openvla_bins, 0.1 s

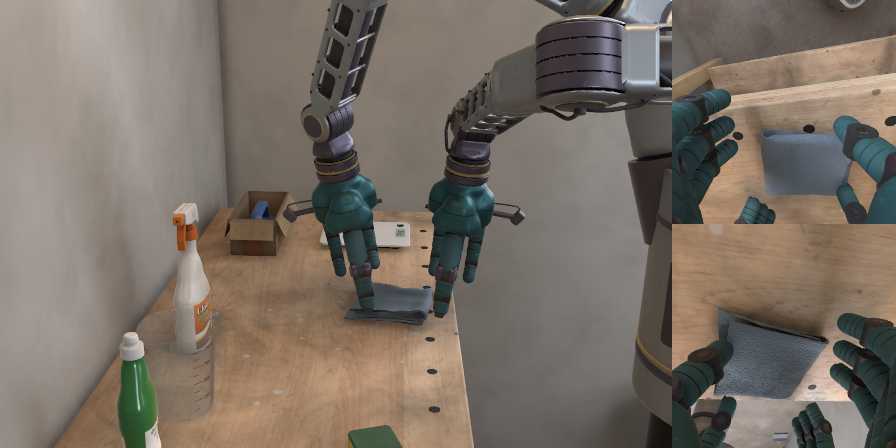R 51 112 1631, 19 89 42, -10 -41 91, 130, tips 0 -81 232, 37 78 235, 0 77 235, -37 77 234. L 225 123 1622, -9 90 42, -26 38 -89, 129, tips 0 80 232, 37 -77 234, 0 -78 234, -37 -78 234. Camera 699, 0 -94 -33

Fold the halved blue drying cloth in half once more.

129 130 129 128 128 128 164 128 128 128 128 128 128 128 128 128 128 128 128 125 128 128 128 128 128 164 128 128 128 128 128 128 128 128 128 128 128 128
